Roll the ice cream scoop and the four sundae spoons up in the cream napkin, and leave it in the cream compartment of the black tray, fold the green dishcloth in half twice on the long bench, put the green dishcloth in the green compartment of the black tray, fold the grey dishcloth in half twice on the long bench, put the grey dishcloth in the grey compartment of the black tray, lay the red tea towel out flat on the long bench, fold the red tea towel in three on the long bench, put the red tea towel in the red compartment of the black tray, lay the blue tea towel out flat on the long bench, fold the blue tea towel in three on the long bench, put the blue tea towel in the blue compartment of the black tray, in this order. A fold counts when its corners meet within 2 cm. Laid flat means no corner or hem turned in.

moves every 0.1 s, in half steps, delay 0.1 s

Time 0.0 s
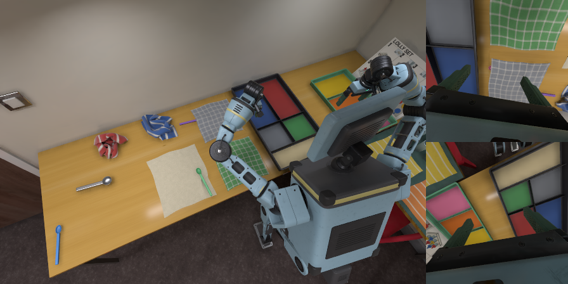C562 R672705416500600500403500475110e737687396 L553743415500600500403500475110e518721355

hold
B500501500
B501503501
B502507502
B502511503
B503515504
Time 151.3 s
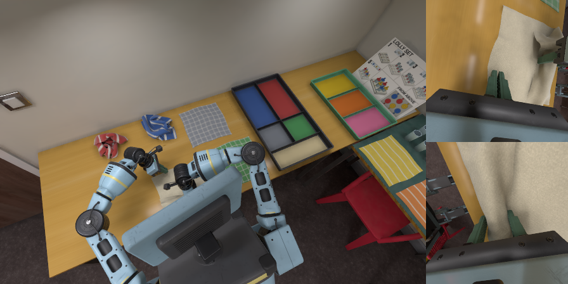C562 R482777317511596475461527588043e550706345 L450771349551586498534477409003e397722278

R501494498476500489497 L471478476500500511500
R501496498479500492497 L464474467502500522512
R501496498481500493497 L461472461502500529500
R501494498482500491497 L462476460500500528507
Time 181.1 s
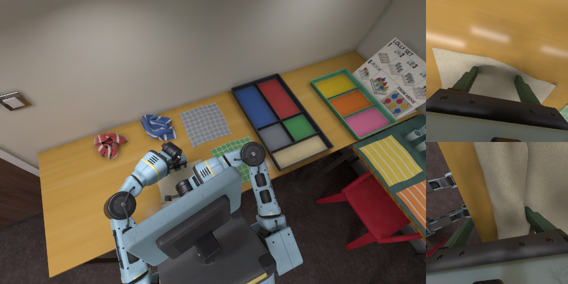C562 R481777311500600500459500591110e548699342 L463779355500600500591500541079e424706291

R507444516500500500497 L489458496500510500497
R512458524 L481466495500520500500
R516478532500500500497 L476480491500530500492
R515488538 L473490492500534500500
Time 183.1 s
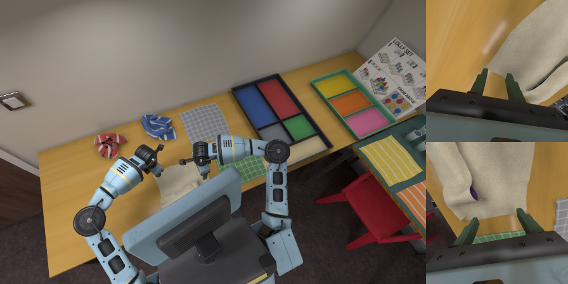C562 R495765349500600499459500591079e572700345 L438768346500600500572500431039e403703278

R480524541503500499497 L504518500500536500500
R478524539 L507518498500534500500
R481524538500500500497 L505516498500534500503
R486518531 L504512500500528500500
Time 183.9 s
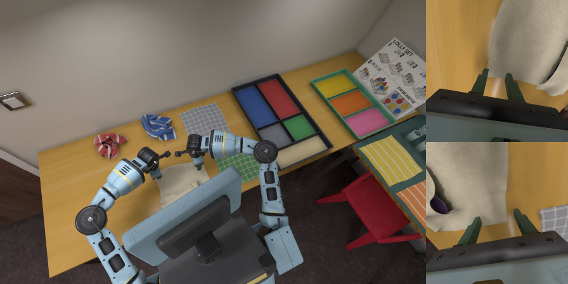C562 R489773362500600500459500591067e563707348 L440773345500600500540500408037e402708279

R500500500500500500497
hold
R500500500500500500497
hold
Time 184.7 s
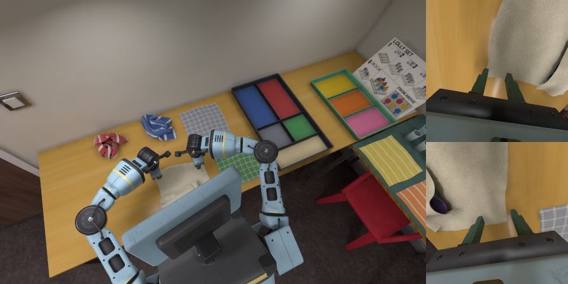C562 R489773362500600500459500591055e563706347 L440774345500600500540500409037e402708279

R500500500500500500497
hold
R500500500500500500497
hold
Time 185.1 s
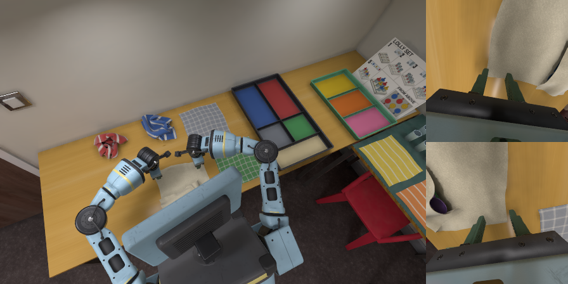C562 R489773362500600500459500591049e563706347 L440773345500600500540500409037e402708279

R500500500500500500497
hold
R500500500500500500497
hold
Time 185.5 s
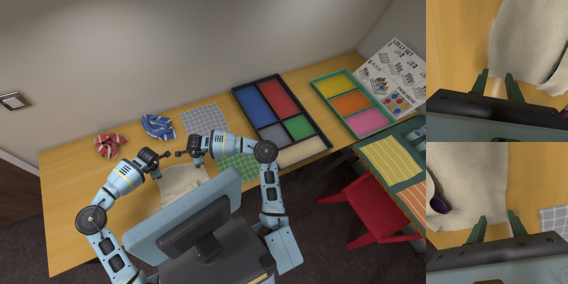C562 R489773362500600500459500591043e563706347 L440773345500600500541500409037e402708279

R500500500500500500497
R500504500 L500502500
R501508498500500500497 L500508500
R501516498 L500514500
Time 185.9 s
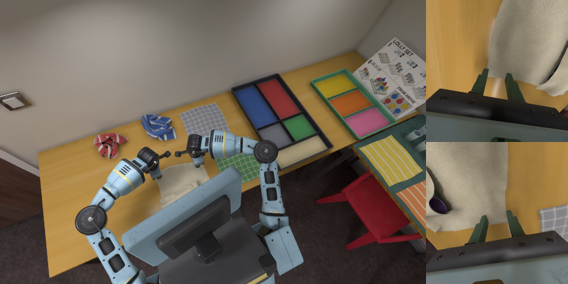C562 R489773362500600500459500591037e563706347 L440774345500600500541500409037e402708279

R500524500 L500522500
R501526498499500502500 L501522498
R501520496 L501518498
R501512496 L501510498
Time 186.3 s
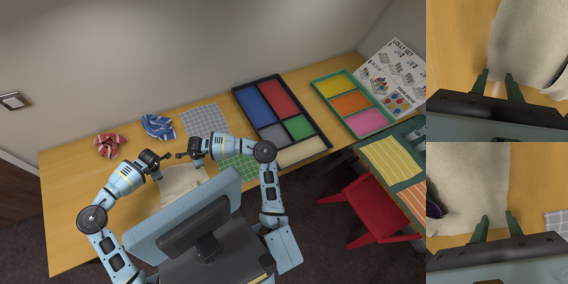C562 R489778362500600500459500591038e563708348 L440778345500600500540500409037e402710279

R501506498 L500506500
L500502500
hold
hold
hold
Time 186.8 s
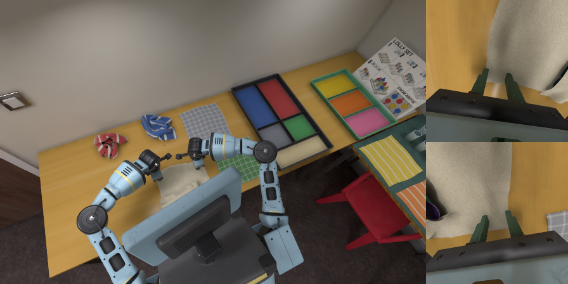C562 R489779361499600500459500591038e564709348 L440779345500600500541500409037e401711279

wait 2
R500504500 L500504500
R500506500 L500506500
R500508500 L500508500
R501506498500500500494 L500506500500500500494
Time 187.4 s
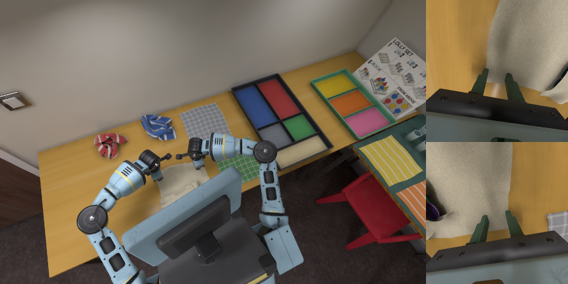C562 R489780361499600500459500591038e564709348 L440780345500600500541500409037e401711279

R501508496 L501508496
R502508494500500500490 L502508494500500500494
R502508494 L503508493
R502508494498500499493 L502508494500500500494
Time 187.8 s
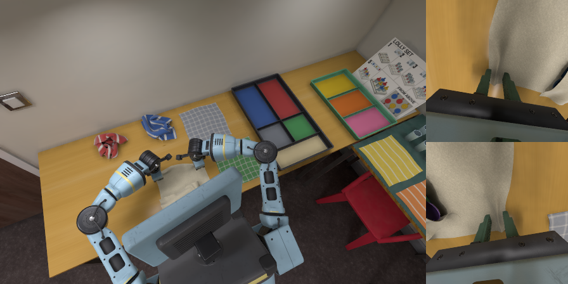C562 R489780361499600501459499591026e564709348 L440780344500600500541500409025e401711279

R503508493 L503508493
R505508493498500499494 L502508494500500500493
R505508491 L503508493
R505506493500500500495 L502508494498500499496
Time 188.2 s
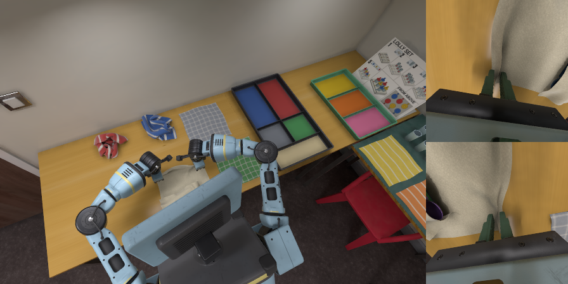C562 R490780360499600500459500591013e565709348 L441780343500600501540501409012e401711279

R503508493 L503506493
R503508493498500499495 L503508493500500500495
R505506493 L503508493
R505506493 L501506492
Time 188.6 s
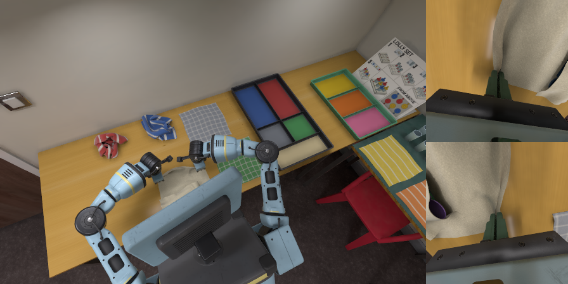C562 R490780358499600500459499591002e565709348 L441780342500600501540501409002e400711278

hold
R501508498 L499508497
hold
hold
hold
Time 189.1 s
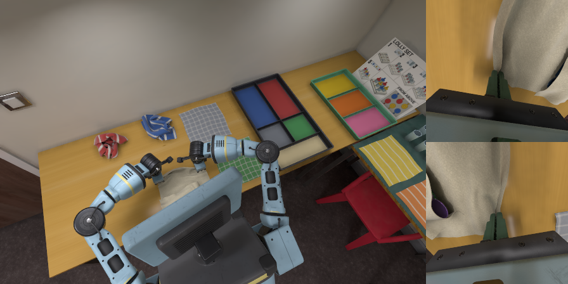C562 R491780358499600500459500591002e566709348 L442780341500600501540501409002e400710278

hold
R502500501 L501498498
R502490501 L501486498498500499500
R503476499 L501470496498498499500
R501464496501502498500 L501460492
R502462490 L503458486
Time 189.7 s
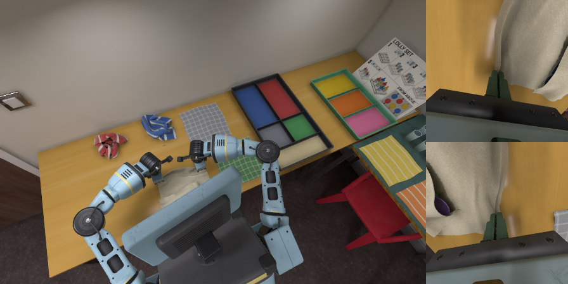C562 R491777358500600500459500591002e566708348 L442777341500600500541500409002e400709277

R503464486 L506460485
R507466483 L507460483
R509468482 L507462481
R510470480 L511464476
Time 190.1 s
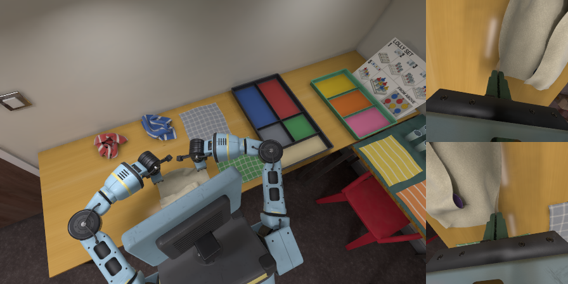C562 R492769355500600500460500592002e568704347 L443768338500600500541500409002e399704275

R508472479502500501500 L513464473
R509476478504500501500 L513466471503500503500
R509480476504500501500 L513470471
R512482475504498501500 L513474471504500501500e495476481
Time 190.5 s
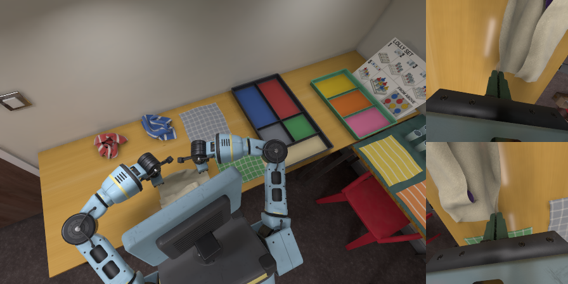C562 R494763350500600502460498592002e571700346 L445760332499600501541501409002e397700272

R513484473504500501500e516480491 L514480469506500502500e495478481
R512484470504500501500 L516484465506500502500e493480480
R512486468506500502500 L514486465504500501500
R514490469506500502500 L514488465504500501500
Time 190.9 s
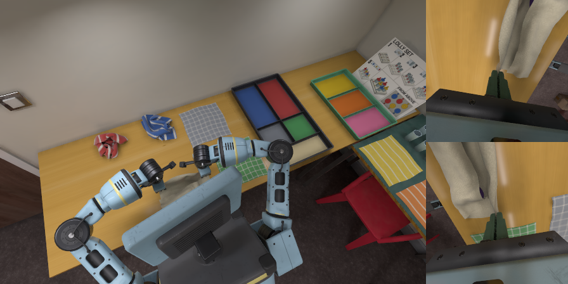C562 R497760344498600505459495591002e574696344 L449755325497600505541506409002e396695267

R516492470503500503500e518502498 L514492465504500501500
R514494475503500503500e516510502 L512494468504500501500
R511496483e509510504 L509494476504500501500e497500492
R504498491e504506501 L505496487e496506499
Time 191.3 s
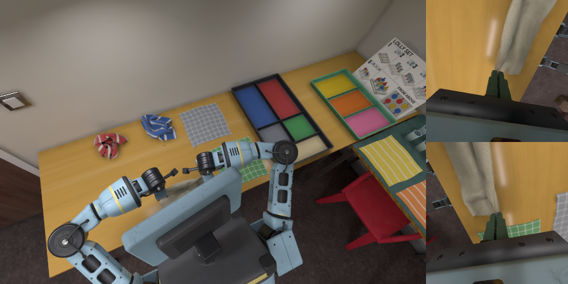C562 R500758338496600508460491591002e578696343 L451753318496600508541509409002e395692264

Re500500500
hold
R500500500
R501500498502500501500
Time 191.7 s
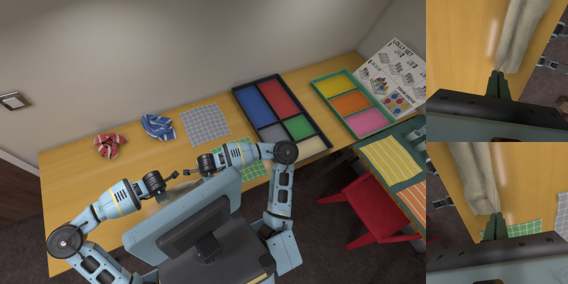C562 R500757337496600509460491591002e578696344 L452753316496599509541510409002e394693263

hold
hold
hold
R503500497 L505502493
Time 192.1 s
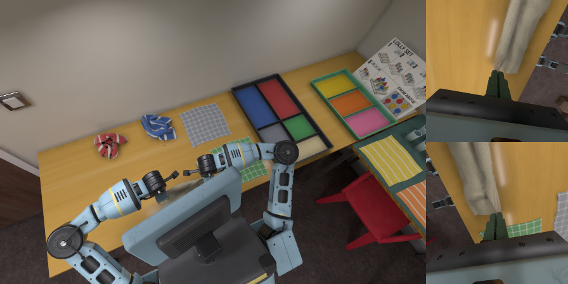C562 R500757337496599509460490591002e578696343 L452753316496599509541510409002e394693263

R506500490502500501500 L508504486502502501500
R509500482504500501500 L511504478504502501500e496510500
R511502478506500502500 L514504475504500501500e492518503
R511502476 L515506473504500501500e495512502
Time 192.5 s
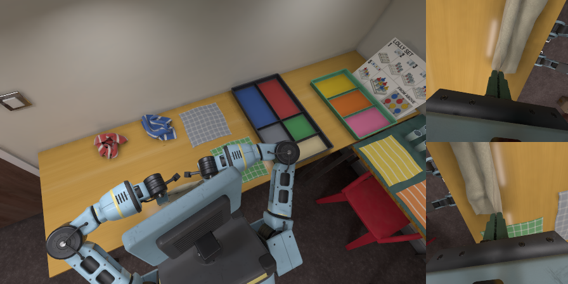C562 R502758335495599511460488591002e579696343 L454753313495599510540511409002e393694263

R512502475504500501500 L515506472504500501500
R512506475504500501500e506508502 L515508472504500501500
R511510478506498502500e505512504 L514512475504500501500
R510512480e502514505 L511516476504500501500
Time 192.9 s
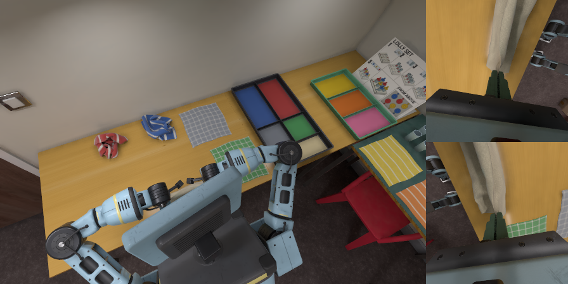C562 R504758329494599514460485590002e581695343 L457755307494599513540515410002e392695263

R506512479504500501500e498512506 L509518476503500503500
R506516479506500502500e496510505 L507520477505500504500
R508516479506500502500 L508522479506500502500
R509518482504500501500 L508524479
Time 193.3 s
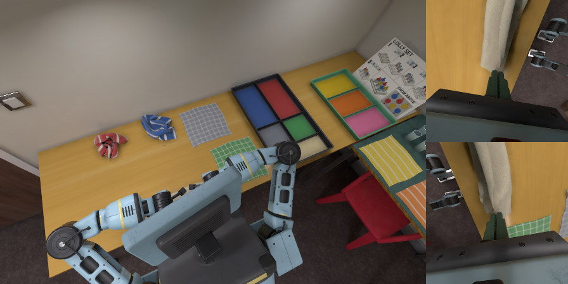C562 R506761325492598518460481589002e581698344 L459759302492598517540518410002e393695263

R511520483504500501500 L507526481504500501500
R510522485504500501500 L506528485
R508522486504500501500 L508528486504500501500
R505524487504500501500 L507530488504500501500
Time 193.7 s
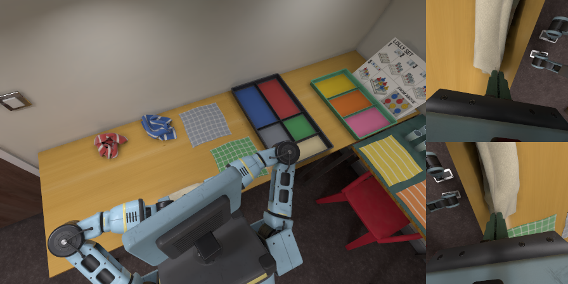C562 R508765321491597521460477589002e580699344 L460764298491598520540522411002e393696265

R504526489504500501500 L504532489504500501500
R503528493 L504532491504500501500e506506511
R503528493502500501500 L503530493
R502524494 L503524497502500501500
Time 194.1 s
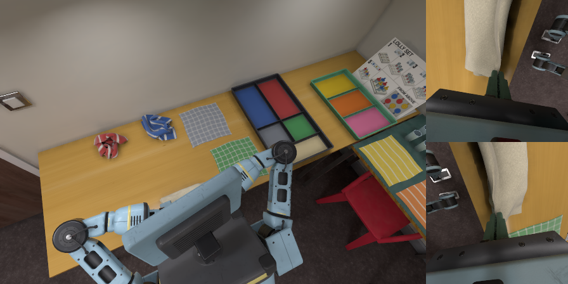C562 R509771319490597523460475588002e578701345 L462771296490597522540525411002e394698267

R501516496502500501500 L503518499502500501500
R501508498502500501500
hold
hold
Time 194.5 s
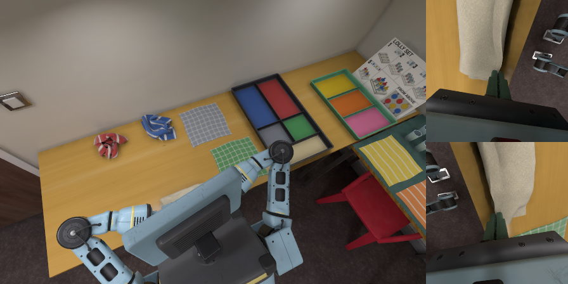C562 R509775318490596525460473588002e577703346 L462775295489597523539526412002e395700269

hold
R500504500 L499504502
R499508502 L499508502
R499512502498500499500 L499512502498500499500
R499514502 L499514504
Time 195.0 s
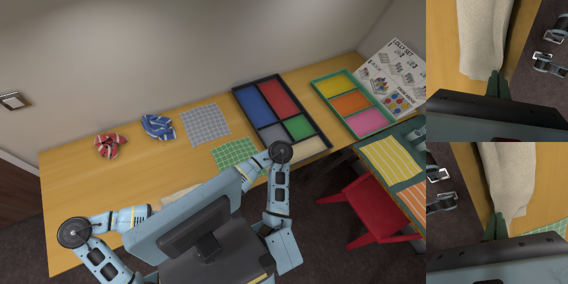C562 R509776318490596525460473588002e577704347 L462776296489597523539526412002e395701269

R501512503498500499500 L499512504
R503508499496500499514e504502501 L499508502498500499510
R505506493494500498510e501496498 L505506493494500498500
R505506487493500497516 L508506486493500497519
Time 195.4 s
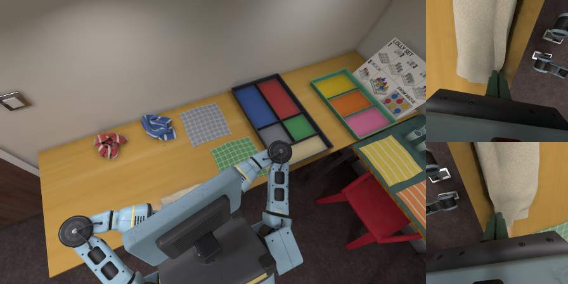C562 R509778318490597522460476588007e577705347 L462778296490597522539524411004e395702270

R507506481491500496500 L509504482491500495500
R508506479491500496512 L509504482491500495504
R509504476489500496500 L508504479489500496500
R512504468485500494504 L510502474487500495500
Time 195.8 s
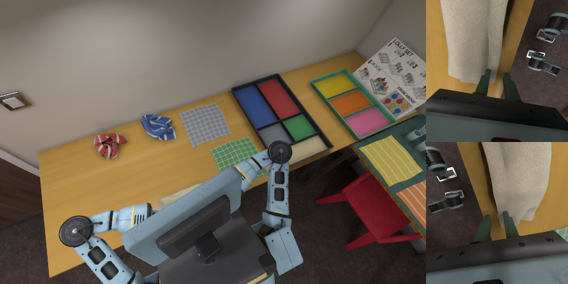C562 R511779315492598517460481590026e577706347 L464779293493598516540518410027e394704270

R512502468485500494500 L512502470487500495500
R512498470488500493503 L511500472487500495506e498498499
R508488479491500495500 L510488480490500494500
R503476493494500498507 L505472491495500496507
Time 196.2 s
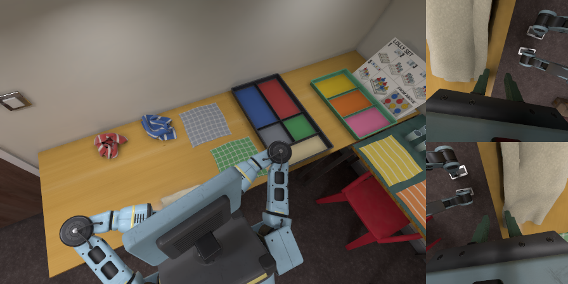C562 R513779308497600507459493591033e576707347 L466780287497600506541507409033e394705270

R500460500494500498500 L499458497496500499500
R498450506494500498518 L494450504494500498518
R491456522496500499500 L486456518
R484468541498500499521e514484492 L476468534498500499521
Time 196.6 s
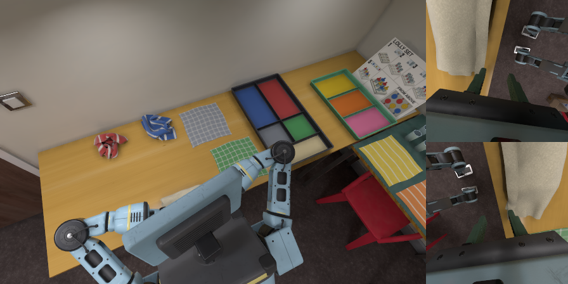C562 R513771308499600503459497591054e579704346 L466771286499600502541503409054e393701267

R479476550498500499500e508494497 L474480546498500499500
R476480551498500499519e500502500 L472486549497500501519
R478484551e496504500 L472488551
R479484550500500500511e496500500 L472486549500500500511
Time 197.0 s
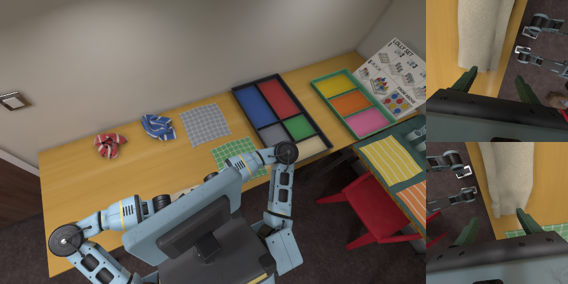C562 R509765317499600501459499591089e581702345 L461766295499600501541501409089e390701264

R482488540e496500500 L478486541
R487492529500500500500e494498500 L485488528500500500500
R493496517e494500500 L492494514
L498498506
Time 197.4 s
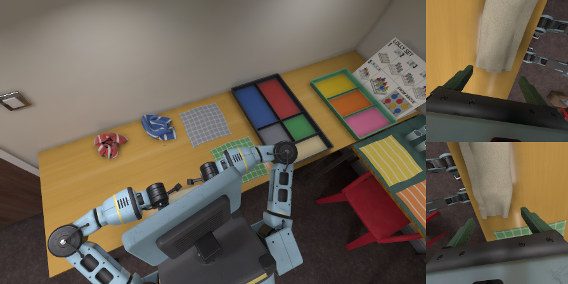C562 R505763326500600500459500591100e580702346 L456763304500600500541500409100e390702264

hold
hold
R502514494500500500505 L502514501500500500505
R506526490500500500510 L503530503500500500510
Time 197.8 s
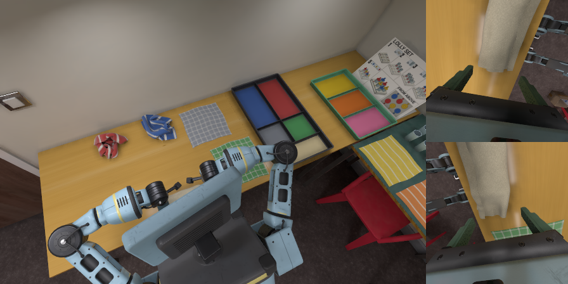C562 R505763327500600501459499591102e580702346 L455763304500600500541501409100e390702264

R507534488 L503534503
R504532489 L501530503
R502526494 L500526500e500508504
R499520497 L498520499e500500500
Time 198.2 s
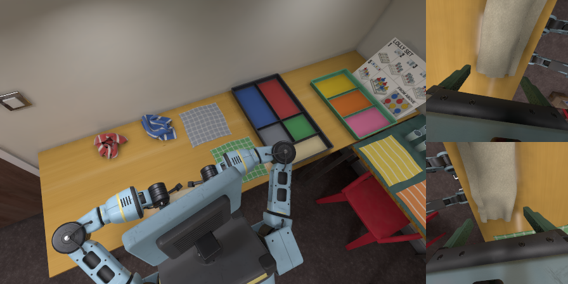C562 R506770325500600500459500591110e580705347 L456770305499600500541500409110e390705266

R498520499 L500520500e497506501
R498526499 L501524498
R501530498 L503528499
R503530497 L500530500
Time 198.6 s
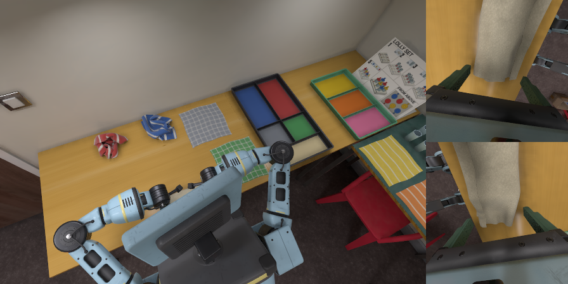C562 R506775324500600500459500591110e579708347 L456775305500600500541500409110e390707266

R501524498 L499524502
R500518500 L500518500
hold
L500502500
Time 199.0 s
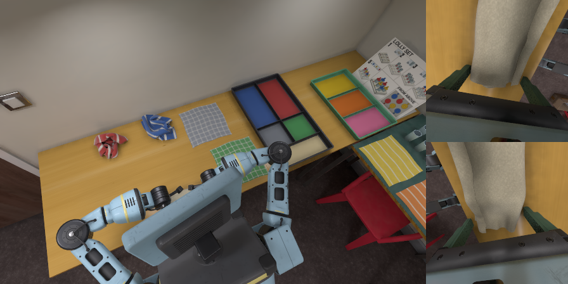C562 R506780324500600500459500591110e578711348 L456780305500600500541500409110e390710268

R500500500
hold
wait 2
R500502500500500500495 L500502500500500500495
hold
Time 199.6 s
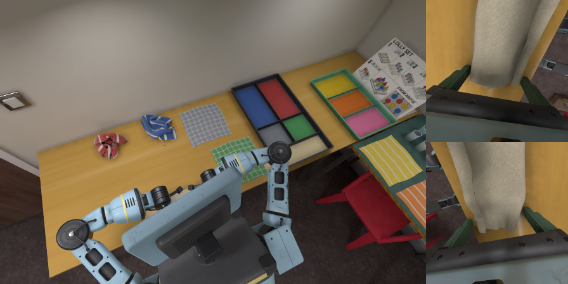C562 R506780324500600500459499591108e578711348 L456780305500600500541500409110e390710268

R499500502500500500495 L500502500500500500495
R499500504
R499500504500500500495 L500502500500500500495
R499500504
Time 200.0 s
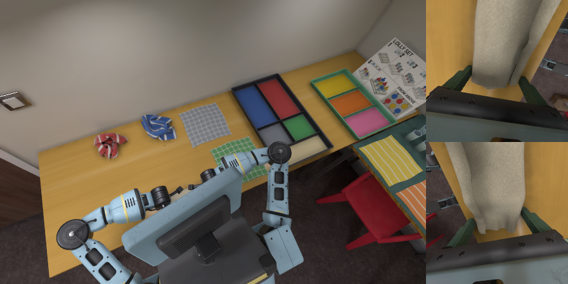C562 R506780325500600500459499591095e578711348 L456780305500600500541500409096e390710268

R499500504500500500495 L500502500500500500495
hold
R499502502500500500495 L499502502500500500495
R499502504
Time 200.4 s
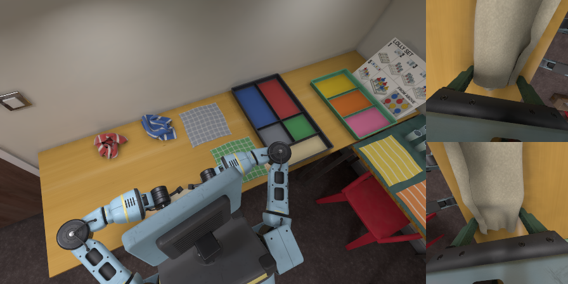C562 R506780325500600500459499591085e578711348 L456780305500600500541500409086e390710268

R499504504500500500495 L500504500500500500495
R499504504
R499504504500500500495 L500502500500500500495
hold
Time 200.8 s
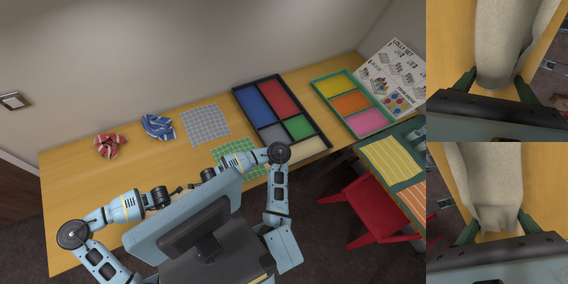C562 R506780326500600500459500591075e578712348 L456780305500600500541500409076e390710268

R499502504500500500495 L500502500500500500495
R499502504
R499502504500500500495 L500502500500500500495
R498502506
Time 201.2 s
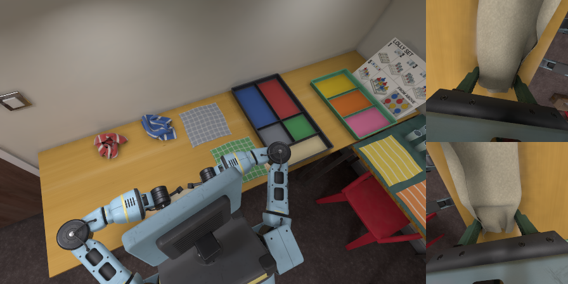C562 R505780326500600500459500591066e578712348 L456780305500600500541500409066e390710268

R499502504500500500495 L500502500500500500495
hold
R500504500500500500495 L499502502500500500495
hold
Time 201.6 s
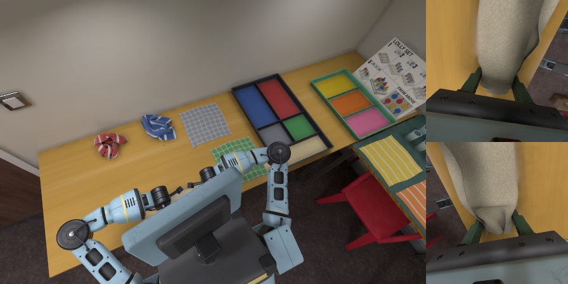C562 R505780327500600500459500591056e578712348 L456780305500600500541500409057e390710268

R500502500500500500495 L500502500500500500495
hold
R500502500500500500495 L500502500500500500495
hold
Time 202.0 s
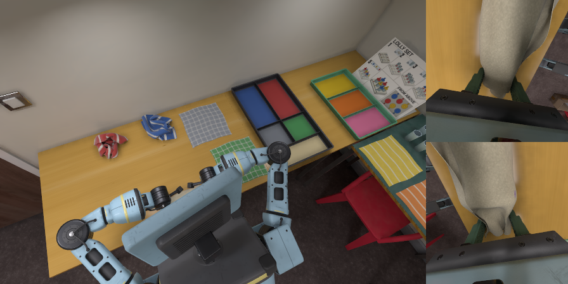C562 R505780327500600500459500591046e578712348 L456780305500600500541500409048e390710268

R500502500500500500495 L500502500500500500495
hold
R500502500500500500495 L500502500500500500495
hold
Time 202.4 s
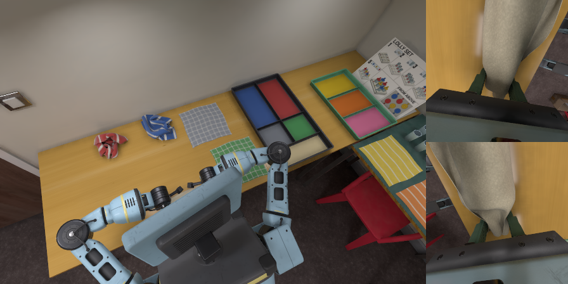C562 R505780327500600500459500591035e578712348 L456780305500600500541500409040e390710268

R500502500500500500495 L502502501500500500495
hold
R500502500500500500495 L499502502500500500495
hold
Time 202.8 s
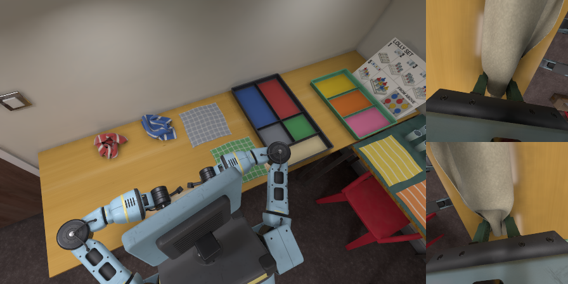C562 R505780327500600500459500591025e578712348 L456780305500600500541500409030e390710268

R500502500500500500495 L499502502500500500495
hold
R500502500500500500495 L500502500500500500495
hold
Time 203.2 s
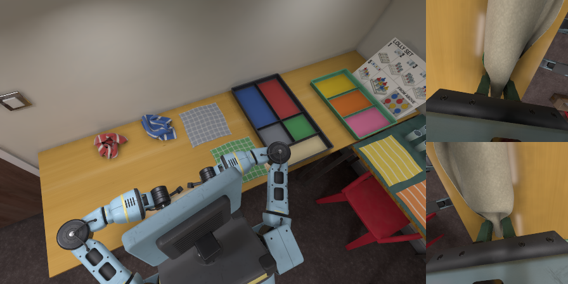C562 R505780327500600500459500591015e578712348 L456780305500600500541500409020e390710268

R500502500500500500495 L500502500500500500495
hold
R500502500500500500497 L499502502500500500495
hold
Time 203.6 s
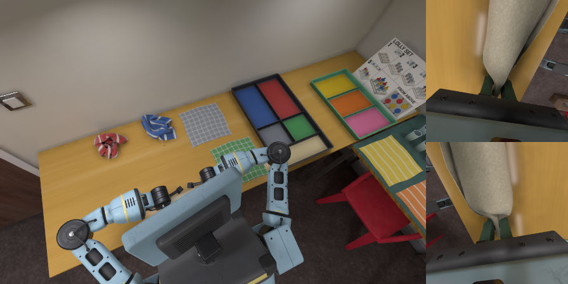C562 R505780327500600500459500591011e578712348 L456780305500600500541500409012e390710268

R499502502500500500497 L500502500500500500497
hold
L500502500500500500497
hold
